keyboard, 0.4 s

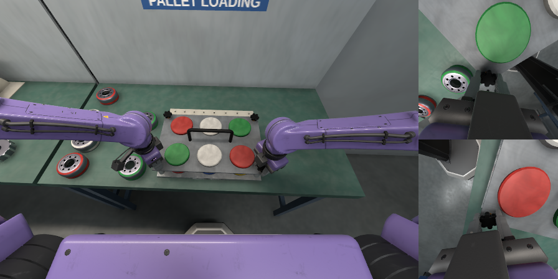R 190 548 231, 0 100 0, -44 0 90, 34. L -193 540 246, 0 100 0, 65 0 -76, 34. Base. Head 0 57. Camera 646, 0 84 54, 100 0 0

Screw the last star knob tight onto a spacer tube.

R> a1 f1 e47 x13 L> w1 e46 x13
